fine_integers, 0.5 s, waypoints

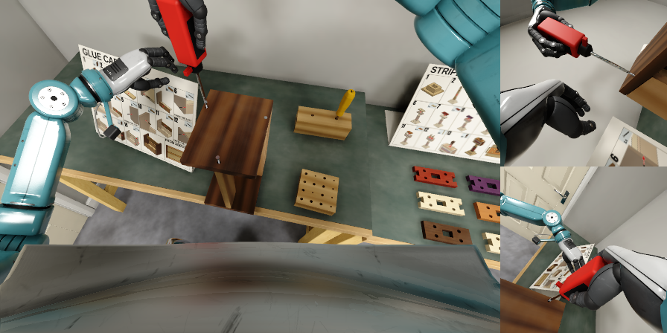R 462 110 1253, -1 0 -100, 44 90 -1, 35, tips 14 19 124, 19 68 125, 4 69 125. L 533 196 1121, 63 -42 -65, -32 62 -72, 21, tips 15 -29 124, 21 -64 126, 4 -65 125. Base. Head 0 62. Camera 94 0 1477, 47 0 -88, 0 -100 0
46211,11036,125307,-7089,-30540,73,3489,1372,1873,12413,1930,6844,12520,450,6881,12509,53289,19643,112071,-7747,23383,-8947,2072,1524,-2901,12428,2096,-6446,12554,443,-6501,12524,0,0,0,2,10838

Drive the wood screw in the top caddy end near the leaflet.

46432,10952,124494,-7166,-30571,93,1993,1862,6584,10426,2012,3603,11140,498,4906,11647,53327,19625,112043,-7752,23389,-8948,2121,1477,-2834,12471,2098,-6439,12556,446,-6481,12517,4,9,1,12,10828
